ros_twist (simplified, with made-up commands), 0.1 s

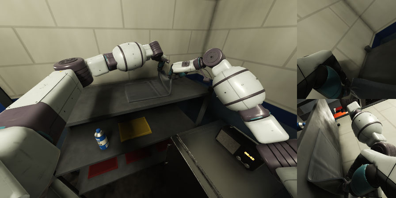R 771 158 1318, 53 40 -75, -31 91 27, 0, tips 21 53 153, 24 74 155, 9 56 79. L 936 309 1314, 37 23 -90, -93 8 -36, 0, tips 15 -47 153, 25 -64 155, 9 -56 78. Head 25 33. Camera 118 38 1563, 76 35 -55, 42 -91 0

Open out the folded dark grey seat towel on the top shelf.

right_twist: {linear: {x: 0.092, y: -0.089, z: -0.127}, angular: {x: -0.13, y: -0.04, z: 0.04}}
right_gripper: {position: 0.000}
right_thumb: {thumb_x: 0.000, thumb_y: 0.000, thumb_z: 0.000}
right_index: {index_x: 0.000, index_y: 0.000, index_z: 0.000}
right_middle: {middle_x: 0.000, middle_y: 0.000, middle_z: 0.000}
left_twist: {linear: {x: 0.091, y: -0.090, z: -0.132}, angular: {x: 0.05, y: 0.09, z: -0.04}}
left_gripper: {position: 0.000}
left_thumb: {thumb_x: 0.005, thumb_y: -0.029, thumb_z: -0.014}
left_index: {index_x: 0.005, index_y: 0.027, index_z: -0.021}
left_middle: {middle_x: 0.000, middle_y: 0.000, middle_z: 0.000}
head: {pan: 0.00, tilt: 0.00}
